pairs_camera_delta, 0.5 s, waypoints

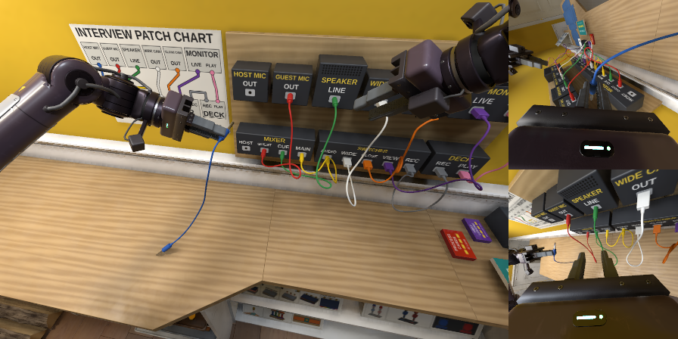R 206 -109 394, -44 13 89, 86 36 37, 30. L -80 -81 496, 90 29 31, -40 33 85, 12. Base. Head -2 44. Camera 660, 0 -72 -70

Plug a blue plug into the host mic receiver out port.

R: position x=+0 y=+0 z=+0 | L: position x=+37 y=-67 z=-35 rotation rx=-12.1 ry=-5.4 rz=-16.1 grip=-12 | base forward=+0 left=+0 turn_left=+0.0
